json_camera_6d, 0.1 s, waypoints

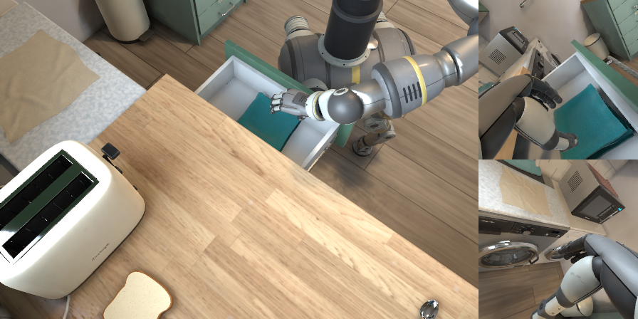R -137 -587 931, 3 43 90, -100 10 -1, 81, tips 13 -10 103, 18 89 104, 3 89 105, -11 90 102, -24 88 86. L 129 -124 952, -10 28 95, 82 57 -8, 48, tips 13 -9 104, 18 -70 105, 4 -70 105, -11 -71 102, -23 -72 92. Camera 1696, -4 -43 -90
{"right": {"position": [-0.137, -0.587, 0.931], "rotation": [0.094, 0.896, -0.435, -0.995, 0.099, -0.010], "gripper": 0.081, "thumb": [0.013, -0.010, 0.103], "index": [0.018, 0.089, 0.104], "middle": [0.003, 0.089, 0.105], "ring": [-0.011, 0.090, 0.102], "little": [-0.024, 0.088, 0.086]}, "left": {"position": [0.129, -0.124, 0.952], "rotation": [0.565, -0.773, 0.290, 0.819, 0.569, -0.079], "gripper": 0.048, "thumb": [0.013, -0.009, 0.104], "index": [0.018, -0.070, 0.105], "middle": [0.004, -0.070, 0.105], "ring": [-0.011, -0.071, 0.102], "little": [-0.023, -0.072, 0.092]}}

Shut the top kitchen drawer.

{"right": {"position": [-0.136, -0.587, 0.932], "rotation": [0.094, 0.896, -0.434, -0.995, 0.101, -0.008], "gripper": 0.081, "thumb": [0.013, -0.010, 0.103], "index": [0.018, 0.089, 0.104], "middle": [0.003, 0.089, 0.105], "ring": [-0.011, 0.090, 0.102], "little": [-0.024, 0.088, 0.086]}, "left": {"position": [0.128, -0.125, 0.953], "rotation": [0.566, -0.772, 0.289, 0.818, 0.569, -0.081], "gripper": 0.047, "thumb": [0.013, -0.010, 0.105], "index": [0.018, -0.069, 0.105], "middle": [0.004, -0.069, 0.105], "ring": [-0.011, -0.070, 0.102], "little": [-0.023, -0.071, 0.092]}}
